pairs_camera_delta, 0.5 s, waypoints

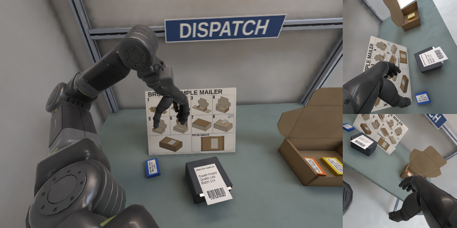R 423 258 168, 3 80 60, 0 -60 80, 76, tips 15 1 125, 21 92 126, 4 92 126, -13 93 122, -27 94 107. L -4 25 417, -19 84 51, -87 10 -49, 76, tips 15 -1 124, 21 -93 125, 4 -93 125, -12 -93 122, -27 -92 108. Base. Head 49 35. Camera 504, -4 -80 -60

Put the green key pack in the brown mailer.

R: position x=-1 y=+0 z=-1 rotation rx=+0.0 ry=+0.1 rz=-0.1 index index_x=+0 index_y=+0 index_z=+0 middle middle_x=+0 middle_y=+0 middle_z=+0 ring ring_x=+0 ring_y=+0 ring_z=+0 little little_x=+0 little_y=+0 little_z=+0 | L: position x=-168 y=-61 z=+85 rotation rx=+2.1 ry=-3.1 rz=-8.3 grip=+1 thumb thumb_x=+0 thumb_y=+0 thumb_z=+0 index index_x=+0 index_y=+0 index_z=+0 middle middle_x=+0 middle_y=+0 middle_z=+0 ring ring_x=+0 ring_y=+1 ring_z=+0 little little_x=-1 little_y=-2 little_z=+0 | base forward=+0 left=+0 turn_left=+0.0
